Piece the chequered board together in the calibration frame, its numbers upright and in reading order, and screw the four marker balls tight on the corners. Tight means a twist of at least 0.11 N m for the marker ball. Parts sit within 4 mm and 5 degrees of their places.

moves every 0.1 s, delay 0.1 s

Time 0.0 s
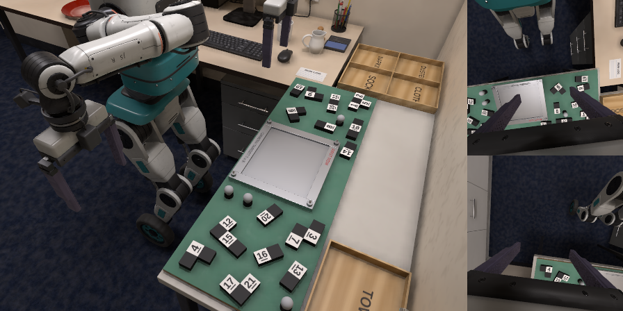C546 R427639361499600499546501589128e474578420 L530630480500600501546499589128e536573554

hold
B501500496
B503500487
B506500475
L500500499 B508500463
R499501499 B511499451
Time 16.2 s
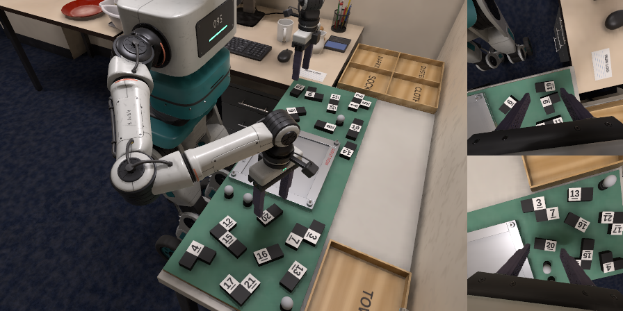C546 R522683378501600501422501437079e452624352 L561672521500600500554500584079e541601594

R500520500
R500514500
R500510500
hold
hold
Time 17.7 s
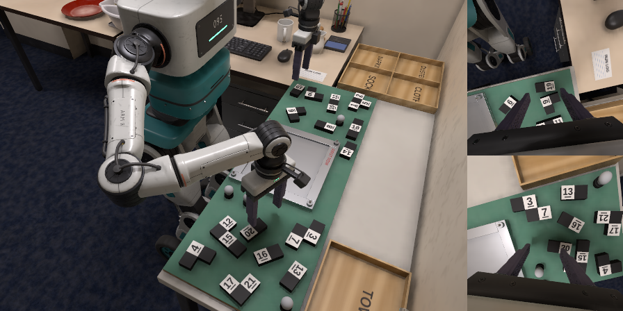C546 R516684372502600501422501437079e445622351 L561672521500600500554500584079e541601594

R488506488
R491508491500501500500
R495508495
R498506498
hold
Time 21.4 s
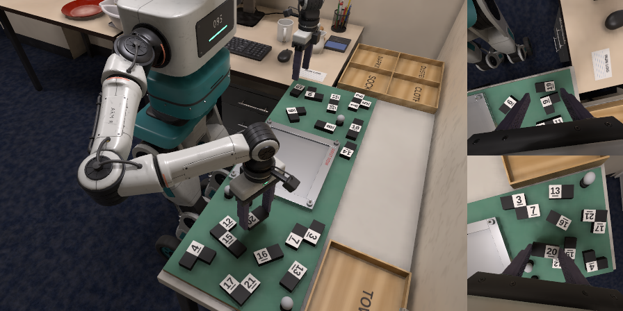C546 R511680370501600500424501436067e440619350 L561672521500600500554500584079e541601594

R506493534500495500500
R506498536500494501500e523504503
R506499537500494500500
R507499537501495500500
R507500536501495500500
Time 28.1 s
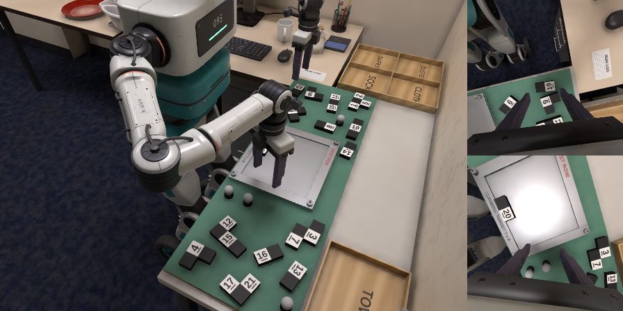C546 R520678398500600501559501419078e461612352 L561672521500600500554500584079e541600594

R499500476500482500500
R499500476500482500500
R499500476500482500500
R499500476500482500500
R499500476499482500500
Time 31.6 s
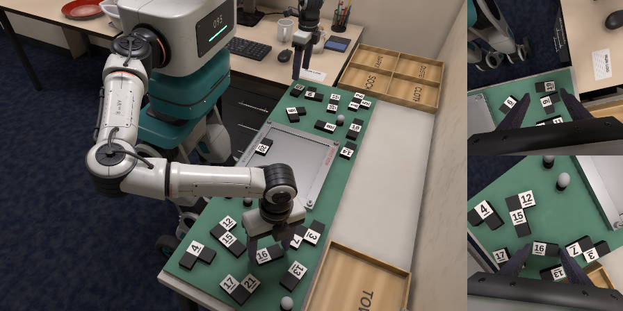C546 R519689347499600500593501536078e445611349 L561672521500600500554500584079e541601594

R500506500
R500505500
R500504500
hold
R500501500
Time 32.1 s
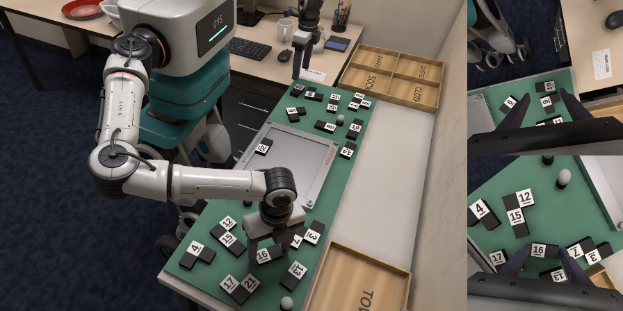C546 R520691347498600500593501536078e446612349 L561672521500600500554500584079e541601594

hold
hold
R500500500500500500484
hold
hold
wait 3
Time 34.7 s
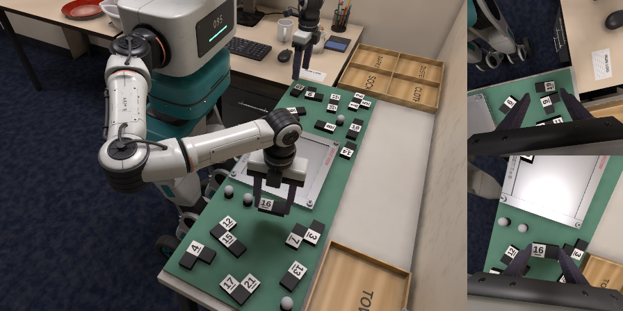C546 R522676375499600500593501463067e453609349 L561672521500600500554500584079e541601594

R503500524501519500500
R504500523500518500500
R504500523500518500500
R503500523500518500500
R503500523500518500500
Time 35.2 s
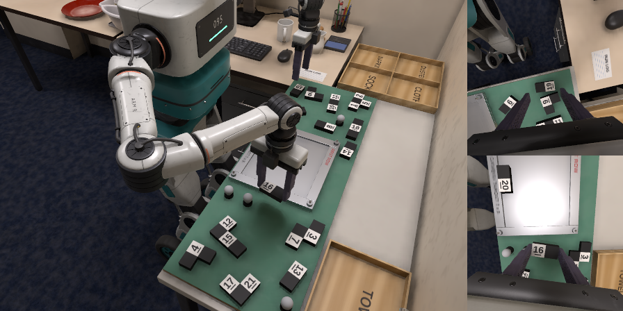C546 R524676388499600501574501433067e460610351 L561672521500600500554500584079e541601594

R504501523500518500500
R504501523500518500500
R503500524501518500500
R503499524501518500500
R503499523500518500500
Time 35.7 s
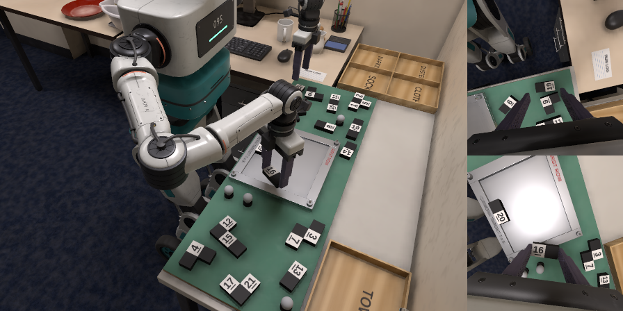C546 R526676401500600501547501412067e468612354 L561672521500600500554500584079e541601594

R503500523500519500500
R503500523500519500500
R503500523500518500500
R503500523500518500500
R503501523500518500500
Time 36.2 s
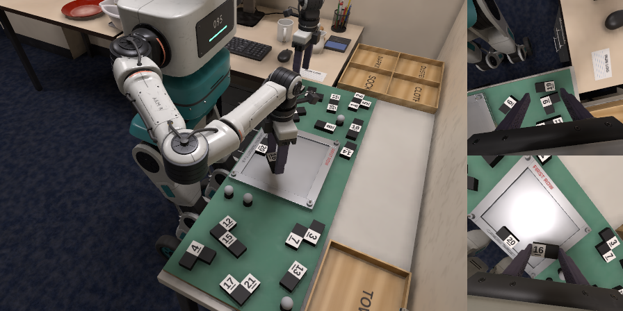C546 R527676415500600501513501401067e478614359 L561672521500600500554500584079e541601594

R504501524500518500500
R504501524501518500500
R503502524501518500500
R503503524500518499500
R503505524500518499500
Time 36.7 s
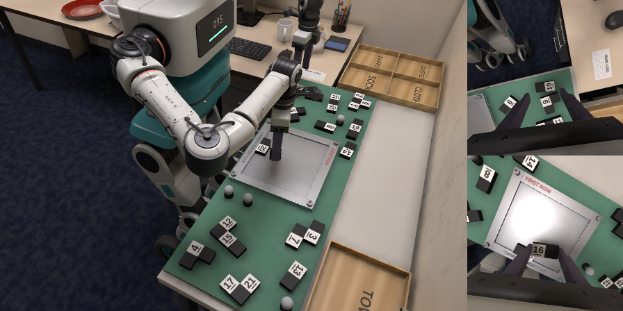C546 R529677427500600501482501402067e485616365 L561672521500600500554500584079e541601594

R503506523500518500500
R502510520500516500500e513504514
R502514516500513500500
R502514510501508500500
R500512504
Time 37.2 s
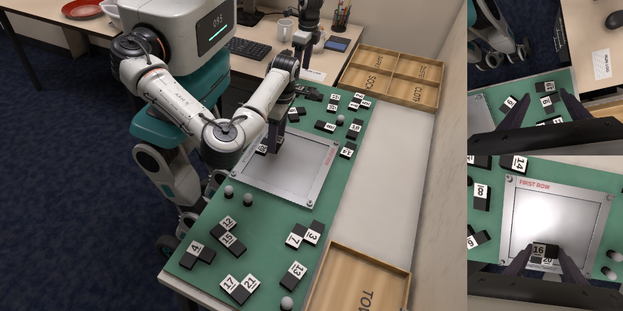C546 R530683438500600501453501412067e493620373 L561673521500600500554500584079e541600594

R500507501
R500503500
hold
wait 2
R500501500
R500504499
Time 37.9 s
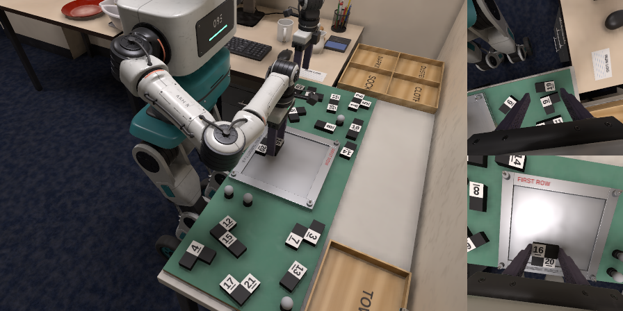C546 R530685438501600501453501412067e492622373 L561672521500600500554500584079e541600594

R499506499
R499506499
R500505500
R500504500
R500504501499500500500
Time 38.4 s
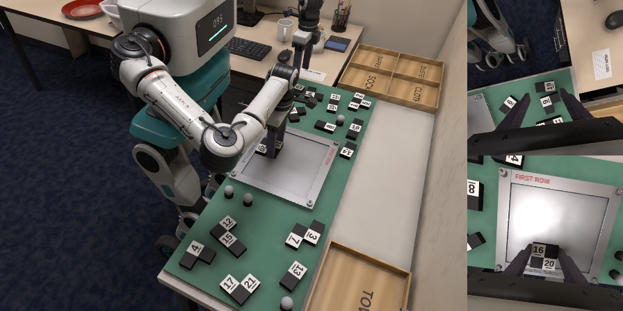C546 R530688438501600501453501412067e492623373 L561672521500600500554500584079e541600594

R499503501
hold
hold
R500501500
hold
hold
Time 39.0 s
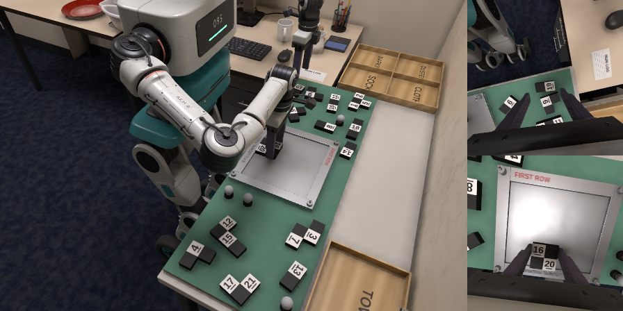C546 R530690438500600500453501412067e492623374 L561672521500600500554500584079e541600594

hold
R500500500500500499540
R500500501500500499540
R499500500500500500540
R500500500500500500540
R500500500500500500540
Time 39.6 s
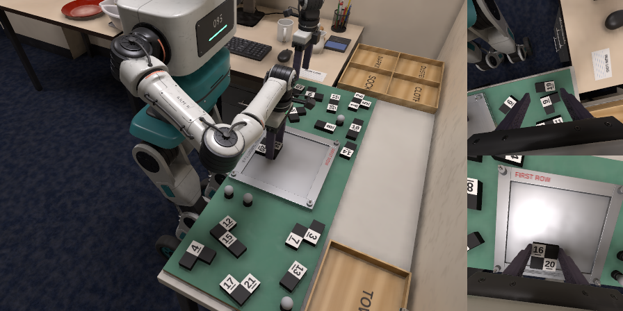C546 R530690438501600500453501412073e492624373 L561672521500600500554500584079e541600594

hold
hold
hold
R500495500
R500486500
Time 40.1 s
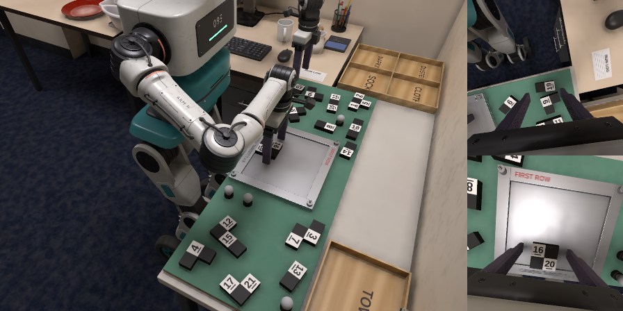C546 R530689438501600500453501412113e492623373 L561672521500600500554500584079e541600594

R498478495500504500500
R493475486500510500500
R490479478500514500500
R489486474500517501500
R487492473500518501500
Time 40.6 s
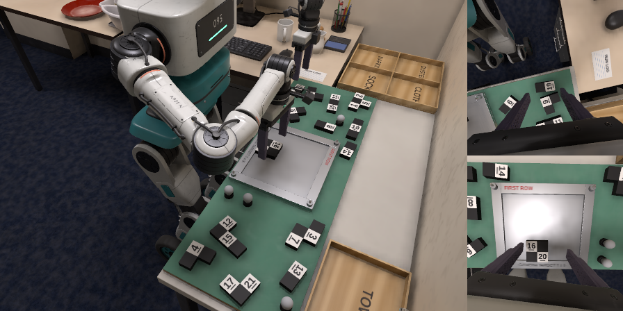C546 R527678432502600500439501421113e489619368 L561672521500600500554500584079e541600594

R487496472500518501500
R486498472500518501500
R487499473500519500500
R488499473500519500500
R488500473500518500500
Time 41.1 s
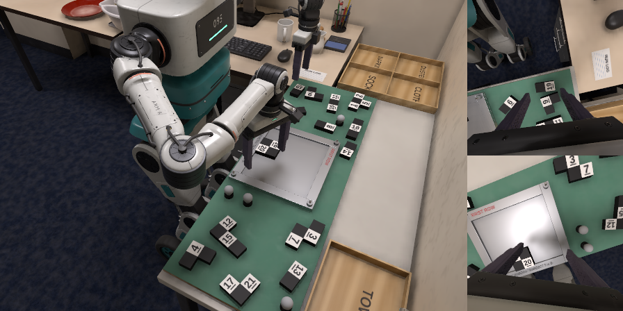C546 R519676415502600501413502450113e471617357 L561672521500600500554500584079e541600594

R487501474499518501500
R487500474499518501500
R487500473500518500500
R487500473500518500500
R487500473500518501500
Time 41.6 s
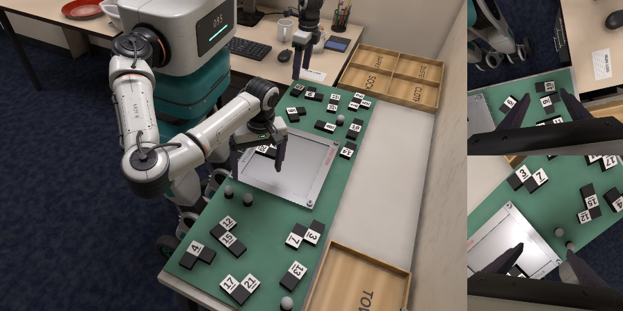C546 R513676401502600500402501480113e458616352 L561673521500600500554500584079e541600594

R487500473500518501500
R487500473500519500500
R487500472500519500500
R488500472499518500500
R488500472499518500500
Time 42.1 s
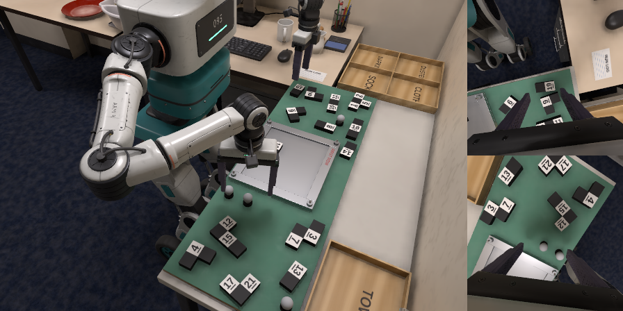C546 R506676385501600500402501519113e439613349 L561672521500600500554500584079e541600594

R487500473500518500500
R486500473500518500500
R487501473500518500500
R487503473500518501500
R488504473500518501500
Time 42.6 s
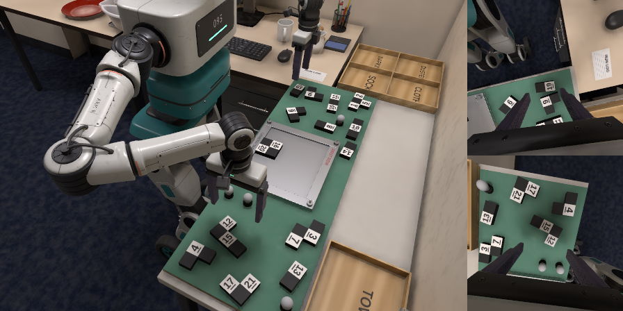C546 R499677369501600500414501552113e426609349 L561672521500600500554500584079e541600594

R488506473500519500500
R490512478499516500500
R494520486499509500500
R497522493500504500500
R499518497
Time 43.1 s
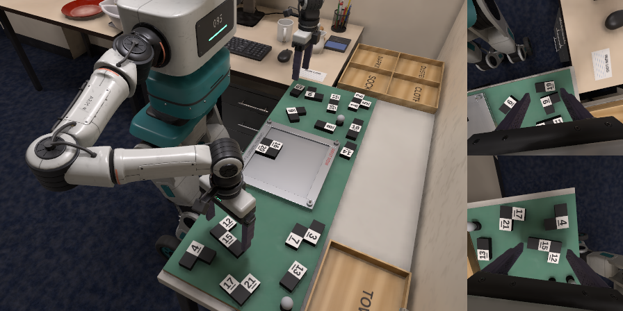C546 R495685359500600500429500570113e420609350 L561673521500600500554500584079e541600594

R500511499
R500504501
hold
R500500500
hold
L500505500
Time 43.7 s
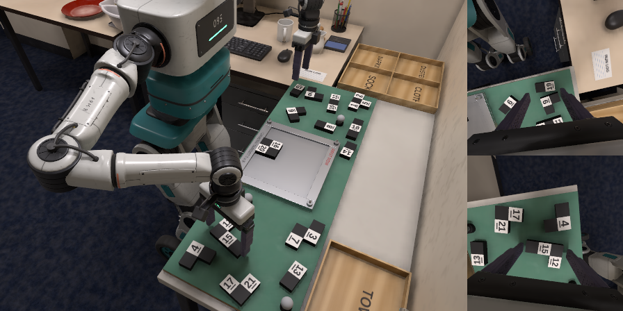C546 R495688359500600499429501570113e420609350 L561672521500600500554500584079e541600594

L500513500
L500520500
L499524500
L499524500
L500520500
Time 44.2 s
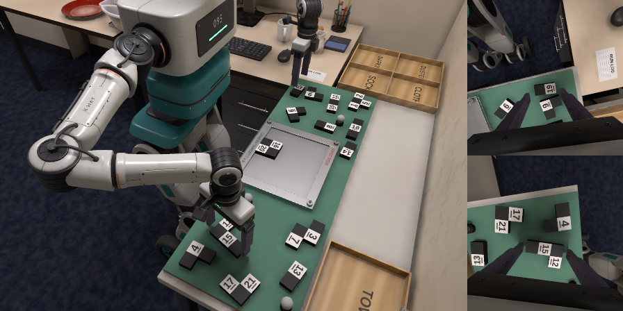C546 R495688359500600499429501570113e420609350 L560682521500600501554500584079e542602593

L500514500
L500508500
L500504500
hold
hold
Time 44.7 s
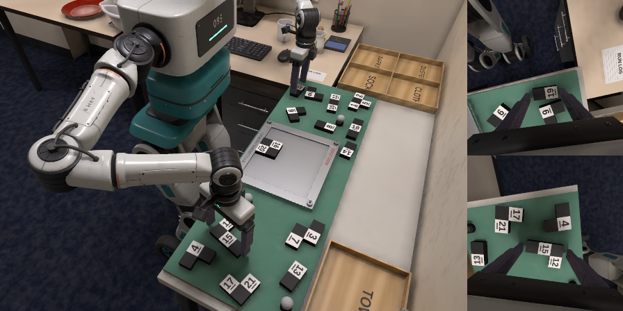C546 R495688359500600499429501570113e420609350 L560688521500600500554500584079e543603593

hold
L500501500
L500504499
L500506499
L500506500
L500505500
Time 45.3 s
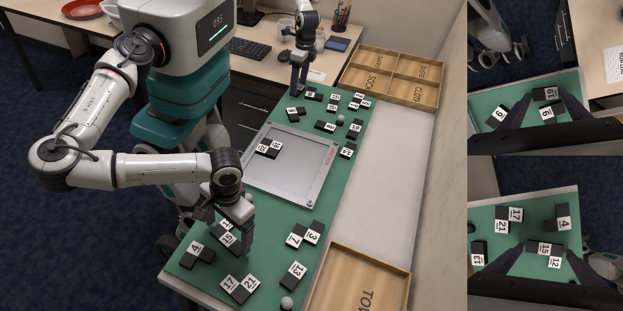C546 R495688359500600499429501570113e420609350 L560690521500600501554500584079e543603592

L500503500
L500502500
hold
L500501500501500500500
hold
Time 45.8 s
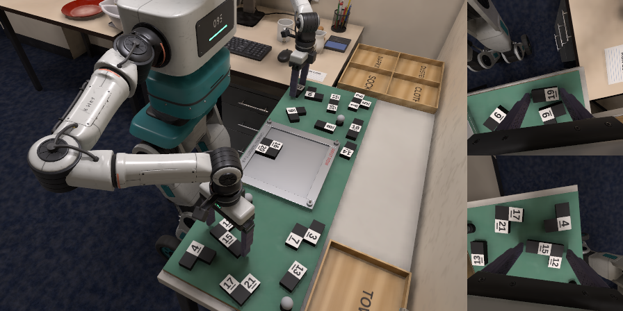C546 R495688359500600499429501570113e420609350 L560691521500600501554499584079e544604592

hold
L500499501500500500482
hold
L500500500
hold
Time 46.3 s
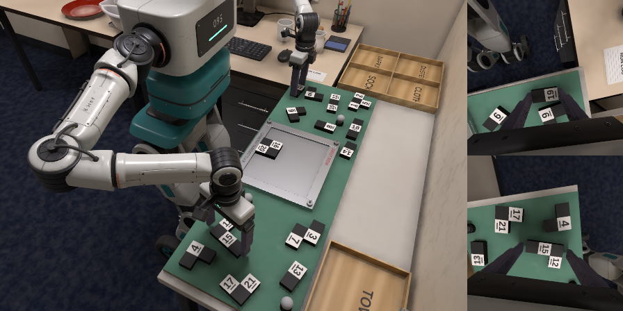C546 R495688359500600499429501570113e420609350 L561691521500600501554499584066e544604592

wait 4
L500497499
L500489499
L499481497500498500500
L497475491500494500500
L495476484500489500500
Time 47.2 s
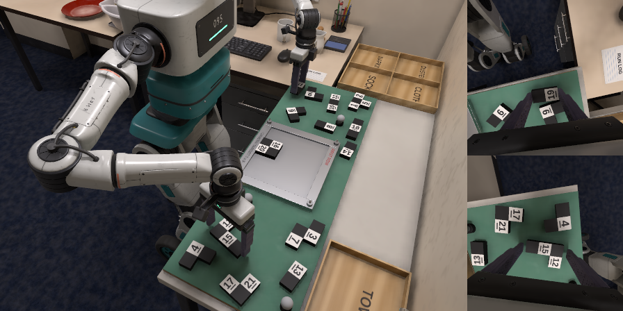C546 R495688359500600499429501570113e420609350 L560685520500600501552499585066e544602592

L492483477500485500500
Re501500500 L490491474500483500500e521494479
L489495474500482500500
L489496474499482500500
L489498474499483501500
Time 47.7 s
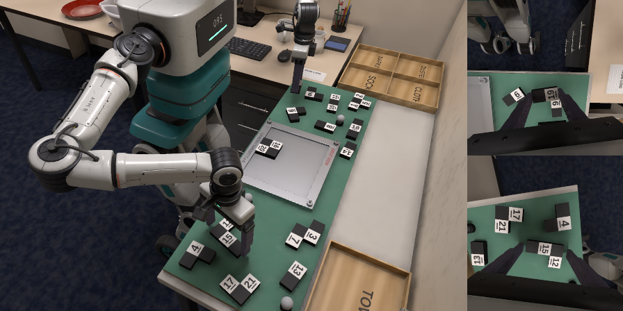C546 R495688359500600499429501570113e420609350 L555678507500600502524498597066e555600580

L489499474499483501500
L489500473500482500500
L490500474500482500500
L490500474499482500500
L489500474499482500500e513498471
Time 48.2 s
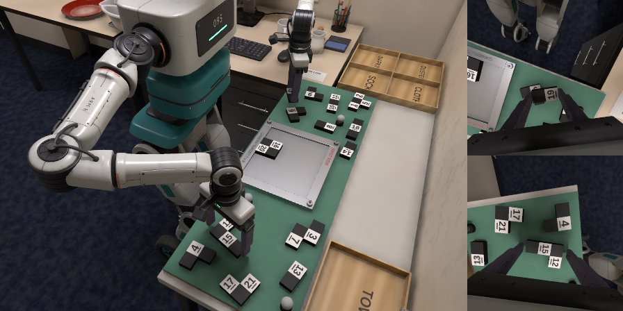C546 R495688359500600499429501570113e420609350 L550677493499600501490499600066e565601564

L490500474500482500500e512498469
L490500473500482500500e510499469
L489500473499482500500e508501469
L489500474499483500500e506501469
L489500475499483500500
